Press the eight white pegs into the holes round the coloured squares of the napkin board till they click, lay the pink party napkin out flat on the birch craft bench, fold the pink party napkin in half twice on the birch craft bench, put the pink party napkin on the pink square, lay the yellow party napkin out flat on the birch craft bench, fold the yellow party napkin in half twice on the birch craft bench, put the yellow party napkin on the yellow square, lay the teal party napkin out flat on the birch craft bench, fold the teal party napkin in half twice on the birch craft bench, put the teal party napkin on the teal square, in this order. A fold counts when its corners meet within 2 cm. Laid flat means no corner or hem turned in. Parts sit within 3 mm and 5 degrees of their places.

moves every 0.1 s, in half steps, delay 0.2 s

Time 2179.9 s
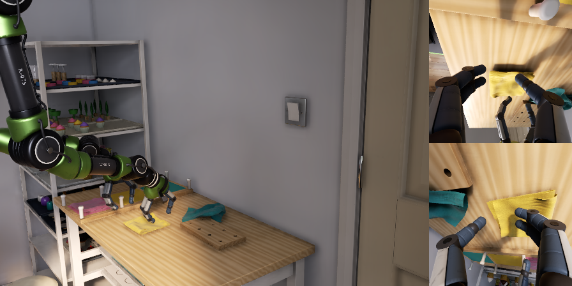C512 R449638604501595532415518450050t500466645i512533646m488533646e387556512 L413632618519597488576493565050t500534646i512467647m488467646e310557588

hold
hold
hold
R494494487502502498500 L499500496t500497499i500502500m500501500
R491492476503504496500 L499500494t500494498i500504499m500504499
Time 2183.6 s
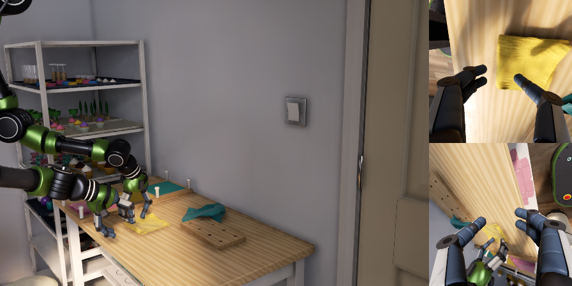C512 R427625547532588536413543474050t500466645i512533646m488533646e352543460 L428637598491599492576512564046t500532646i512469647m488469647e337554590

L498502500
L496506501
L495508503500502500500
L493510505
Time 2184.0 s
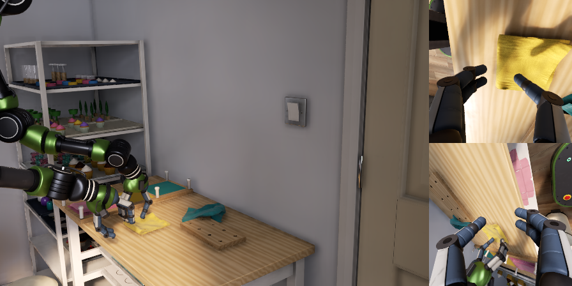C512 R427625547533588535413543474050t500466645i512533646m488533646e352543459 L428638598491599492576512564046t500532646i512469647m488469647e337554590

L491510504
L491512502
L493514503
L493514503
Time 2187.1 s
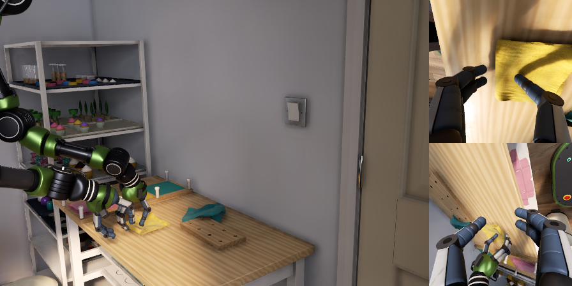C512 R427625547533588535413543474050t500466645i512533646m488533646e352543459 L426645599491599493577511563047t500534646i512469646m488469647e338553590

L480504490t500498500
L482502490
L482502490t500497500
L482504490
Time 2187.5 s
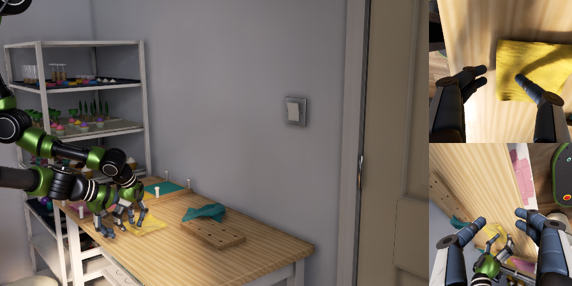C512 R427625547533588535413543474050t500466645i512533646m488533646e352543459 L423645597491599493577511563048t500534646i512469646m488469647e335554589

L482504488
L482502488
L482502488
L482504490t500499499
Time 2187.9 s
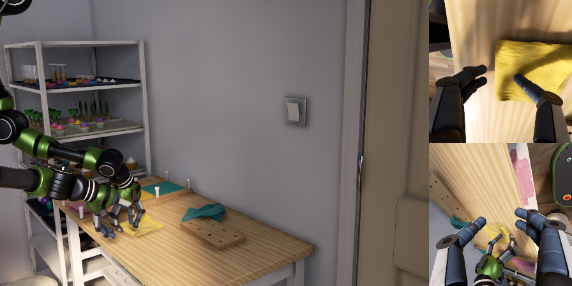C512 R427625547533588535413543474050t500466645i512533646m488533646e352543459 L421645595491599493577511563046t500532646i512469646m488469647e332555589

L482504490
L482502490
L482502490
L482502490
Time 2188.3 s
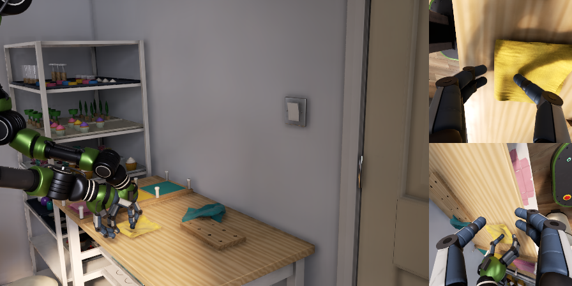C512 R427625547533588535413543474050t500466645i512533646m488533646e352543459 L419645593491599493577511563045t500531645i512469646m488469647e330555589

L482502490
L484502489t500500501
L484502489
L484504491
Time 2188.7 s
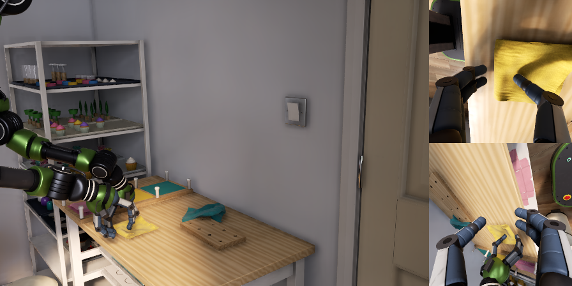C512 R427625547533588535413543474050t500466645i512533646m488533646e352543459 L416645592491599493577512563045t500531645i512469646m488469647e328556588

L482504490t500500501
L482504490
L480504490
L480504490
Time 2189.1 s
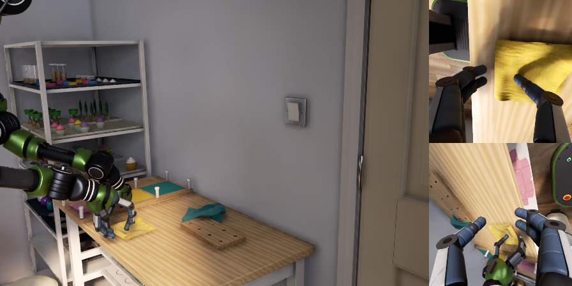C512 R427625547533588535413543474050t500466645i512533646m488533646e352543459 L414645590491599493577511563046t500532646i512469646m488469647e325556588

L480504488498500502500t500499500
L482504488
L482504490t500499499
L482504490
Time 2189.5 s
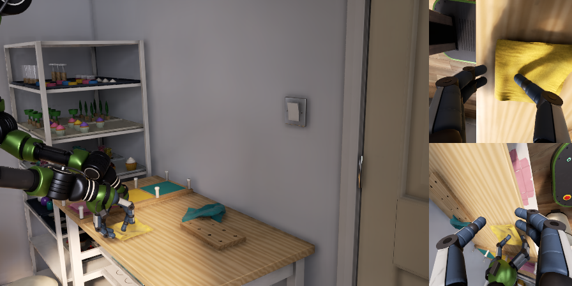C512 R427625547533588535413543474050t500466645i512533646m488533646e352543459 L412645588491599493577511563046t500533646i512469646m488469647e323556588

L482502490
L482502488
L484502489
L484502489
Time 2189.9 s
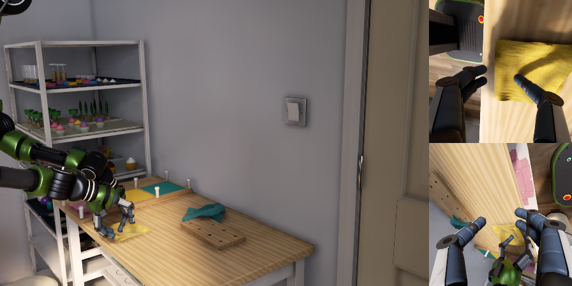C512 R427625547533588535413543474050t500466645i512533646m488533646e352543459 L409645587491599492577512563046t500532645i512469646m488469647e320557588

L484502491
L484504491
L485502493t500500501
L489502494
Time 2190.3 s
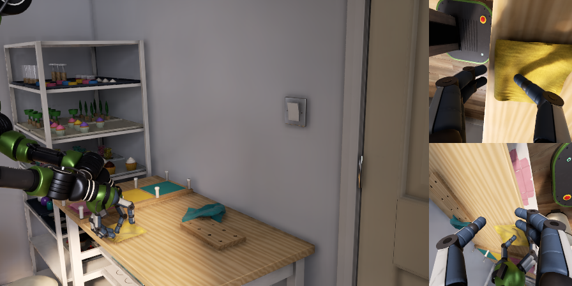C512 R427625547533588535413543474050t500466645i512533646m488533646e352543459 L407645585491599492577512563046t500532645i512469646m488469647e318557588

hold
hold
hold
L496504501500500500500
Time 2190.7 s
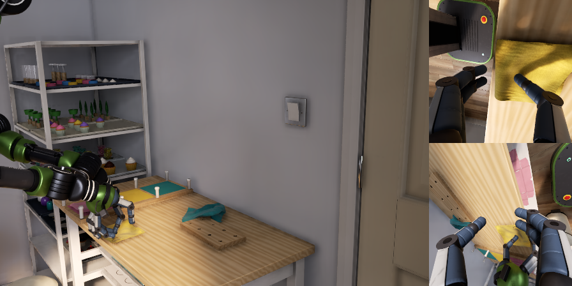C512 R427625547533588535413543474050t500466645i512533646m488533646e352543459 L406645584491599492577512563046t500533646i512469646m488469647e317557588

L496506499502500498500t500499500
L494506499505500495500
L494506499508500489500
L492506498511500486500
L492504498513500484500
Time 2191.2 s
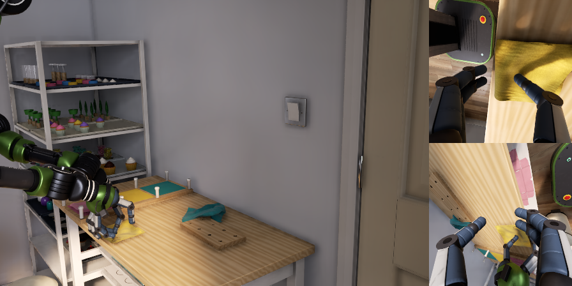C512 R427625547533588535413543474050t500466645i512533646m488533646e352543459 L406645584493600494577509563046t500532646i512469646m488469647e316557588

L492504498513500484500
L495504497514500482500
L495504497514500482500
L496506497514500482500
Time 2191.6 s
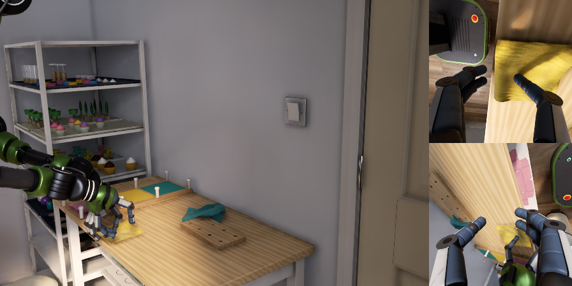C512 R427625547533588535413543474050t500466645i512533646m488533646e352543459 L405646583501600501577498563046t500532646i512469646m488469647e313557589

L495508497514500482500
L495510497514500482500
L495510497514500482500
L495510497514500482500
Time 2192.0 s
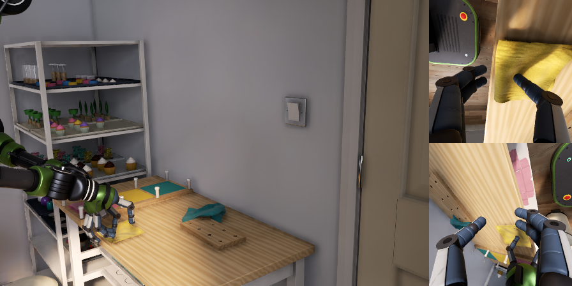C512 R427625547533588535413543474050t500466645i512533646m488533646e352543459 L404647583511599509576486563045t500532646i512469646m488469647e310557590

L494510499514500482500
L496508499511500486500
L496506499508500489500
L498504500505500493500t500500499
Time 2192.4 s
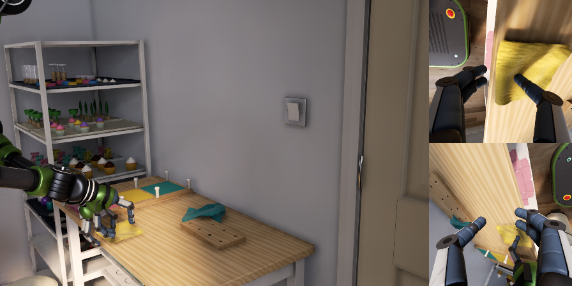C512 R427625547533588535413543474050t500466645i512533646m488533646e352543459 L404648583521596517574473561046t500532646i512469646m488469647e309557590

hold
hold
hold
Lt500499500
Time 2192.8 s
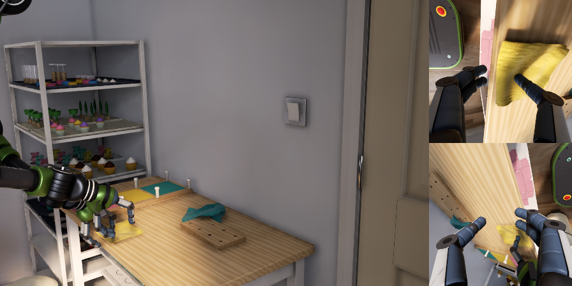C512 R427625547533588535413543474050t500466645i512533646m488533646e352543459 L404649583526594521573466560047t500533645i512469646m488469647e309557591

hold
L498500500t500496501i500504501m500506500
L498500498502500498500
L496500497505500497500t500496500i500505500
L496500497505500495500t500495500i500505500m500503500
L496500497505500493500t500498499i500502499
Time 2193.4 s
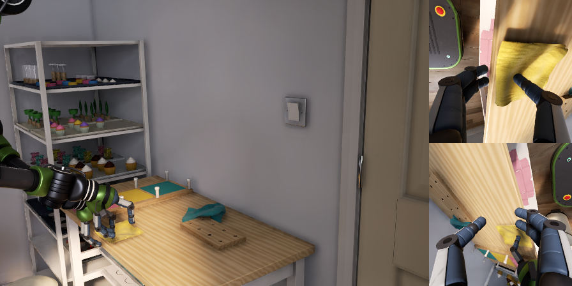C512 R427625547533588535413543474050t500466645i512533646m488533646e352543459 L404649583527594522572465560041t500531646i512472647m488474647e309557591

L496500497505500493500t500495499i500504499m500504499
L496502497505500493500t500497500i500502500m500501500
L496502497505500495500t500497500i500502500m500502499
Lt500495499i500504499m500504499
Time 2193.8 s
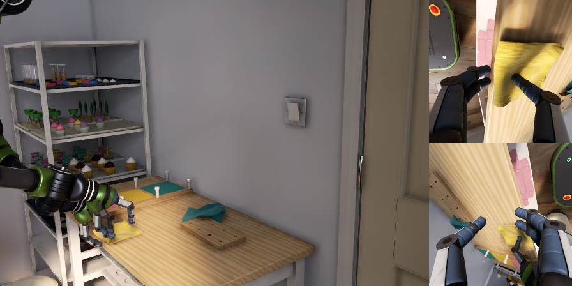C512 R427625547533588535413543474050t500466645i512533646m488533646e352543459 L403649582530592525571461558034t500527645i512476646m488477647e310557591

L498504498502500498500t500499500i500499500m500499500
Lt500499500i500499500
Li500498501
Lt500499501
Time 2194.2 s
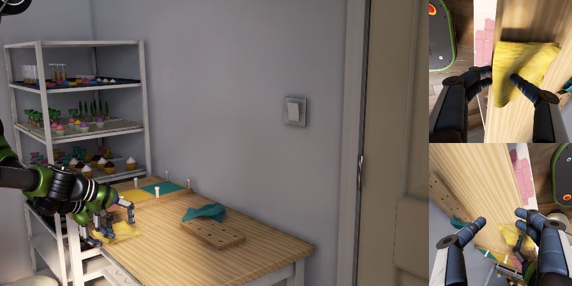C512 R427625547533588535413543474050t500466645i512533646m488533646e352543459 L403649582532591527570458557030t500525645i512477646m488478646e310557590

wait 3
Lt500494500i500504500m500504500
L498502502500500498500i500505500
Lt500499499i500505500m500505500
L494504499503500496500t500497499i500502500m500501500
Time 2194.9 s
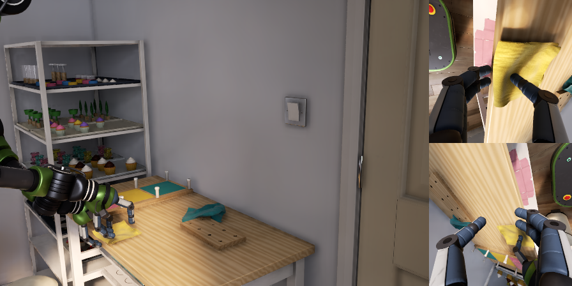C512 R427625547533588535413543474050t500466645i512533646m488533646e352543459 L403649582533590528570457557032t500525646i512476647m488477646e311557590

L492502498503500495500t500493498i500502499m500502499
L492502498505500493500t500491498i500503499m500503499
L492502498505500493500t500491498i500504499m500504499
L492502498505500493500t500493498i500504499m500504499
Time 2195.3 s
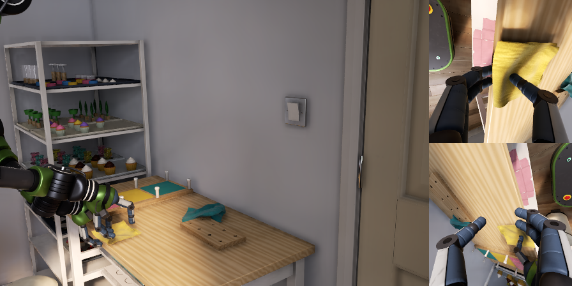C512 R427625547533588535413543474050t500466645i512533646m488533646e352543459 L403649582535589529569455557026t500524646i512481647m488480646e310557590

L492502498505500493500t500501500i500499500m500499500
L492502498505500493500t500498500i500501500m500501500
Lt500495499i500503500m500503500
L496502499t500493498i500505499m500505499
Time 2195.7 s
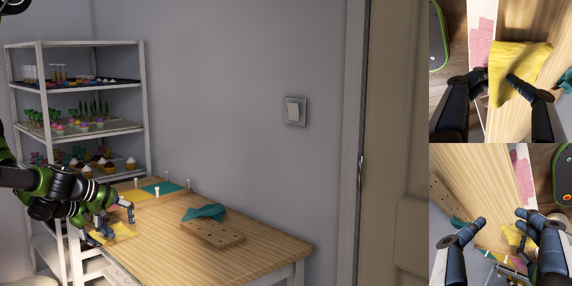C512 R427625547533588535413543474050t500466645i512533646m488533646e352543459 L402649581539586532567450555016t500518644i512484646m488484645e311557590

Lt500493498
Lt500494498i500504499m500503499
Lt500495499
L498504502t500496499i500501500m500501500
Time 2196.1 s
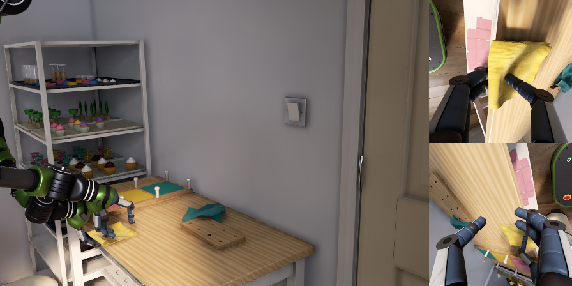C512 R427625547533588535413543474050t500466645i512533646m488533646e352543459 L401649581541585533565447554011t500515644i512488645m488487645e311557590

Lt500498500i500499501m500500501
Lt500499500m500499501
Lt500500501i500498501m500498501
L498500500500500500500
Lt500502501i500496501m500497501
L496496499t500505501i500494501m500495501
L494494499t500505501i500493501m500495501
L494490499498500502500t500505501i500495500m500496500
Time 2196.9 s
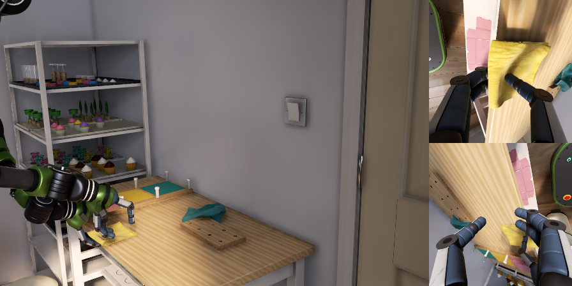C512 R427625547533588535413543474050t500466645i512533646m488533646e352543459 L401649581541585534565447554013t500516645i512487646m488485646e311557590

L494488499t500502500
L496486499497500504500
L498484498
L498486500
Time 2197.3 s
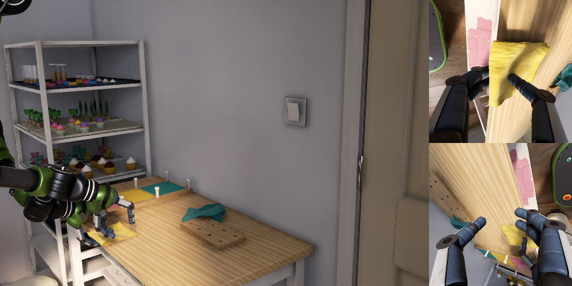C512 R427625547533588535413543474050t500466645i512533646m488533646e352543459 L400647581540585533566448555023t500521646i512480647m488481646e309557591

L498488500498500502500
hold
L500496500500500502500
L500498500
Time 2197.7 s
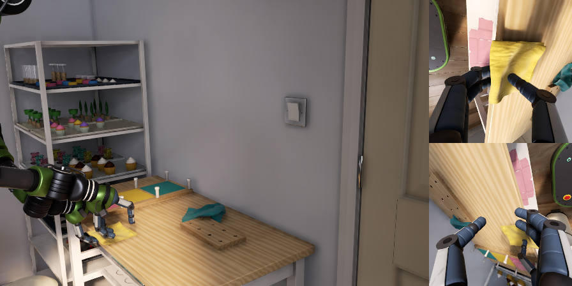C512 R427625547533588535413543474050t500466645i512533646m488533646e352543459 L400645580539586532566449555024t500521645i512480646m488480646e308557592

hold
hold
Lt500496500i500504500m500504500
Li500505500
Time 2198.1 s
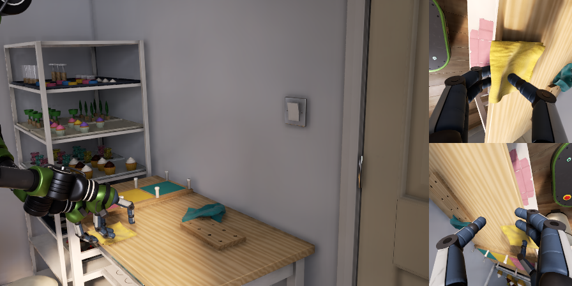C512 R427625547533588535413543474050t500466645i512533646m488533646e352543459 L400645580538587532567450555024t500521645i512480646m488480646e307557593

Lt500496500m500504500
Lt500495500i500505500m500505500
Li500505500
Lt500495500i500505500m500505500
Lt500495500i500505500m500505500
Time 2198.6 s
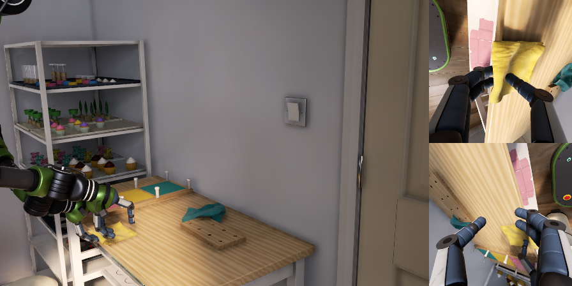C512 R427625547533588535413543474050t500466645i512533646m488533646e352543459 L400645580538587532567450555015t500517645i512485647m488485646e308557593

Lt500495500i500505500m500505500
Lt500495500i500505500m500505500
Lt500495500i500505500m500505500
Lt500495500i500506500m500505500
